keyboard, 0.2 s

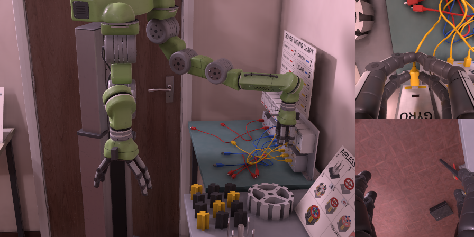R -153 654 1141, 0 100 0, 96 0 -29, 126, tips 18 -74 147, 18 74 147, -18 74 147, -18 -74 147. L 440 763 1680, -2 100 1, -2 -1 100, 0, tips 18 6 144, 18 -4 143, -18 -13 146, -18 13 146. Base. Camera 918, 0 37 93, 100 -1 0

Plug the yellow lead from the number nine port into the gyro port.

L> d6 w1
